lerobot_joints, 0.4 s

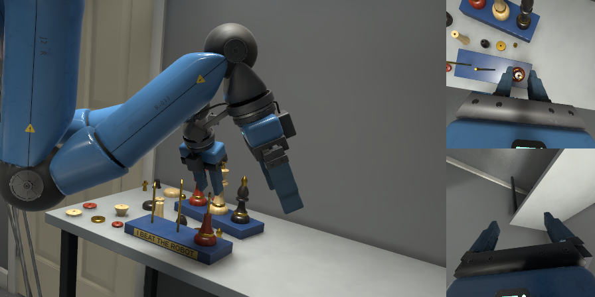R joints 26 -10 144 0 -107 4, 375 -358 281, 41 -20 -89, 49 87 3, 94. L joints -38 9 100 -24 -95 -123, 498 8 170, 43 19 -88, 41 -91 1, 33. Torso joints 784. Base. Camera -95 -835 467, 58 79 -19, 81 -57 10
{"right_j1.pos": 25.7, "right_j2.pos": -10.2, "right_j3.pos": 144.4, "right_j4.pos": -0.1, "right_j5.pos": -106.9, "right_j6.pos": 4.0, "right_grip.pos": 100, "left_j1.pos": -37.8, "left_j2.pos": 9.3, "left_j3.pos": 100.2, "left_j4.pos": -24.5, "left_j5.pos": -94.6, "left_j6.pos": -123.3, "left_grip.pos": 35, "t1.pos": 784.1, "forward.pos": 0.0, "left.pos": 0.0, "turn_left.pos": 0.0}

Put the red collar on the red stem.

{"right_j1.pos": 25.6, "right_j2.pos": -10.3, "right_j3.pos": 144.6, "right_j4.pos": -0.1, "right_j5.pos": -106.9, "right_j6.pos": 4.1, "right_grip.pos": 100, "left_j1.pos": -34.0, "left_j2.pos": 6.4, "left_j3.pos": 111.6, "left_j4.pos": -26.3, "left_j5.pos": -104.3, "left_j6.pos": -123.3, "left_grip.pos": 35, "t1.pos": 784.1, "forward.pos": 0.1, "left.pos": -0.2, "turn_left.pos": 0.0}
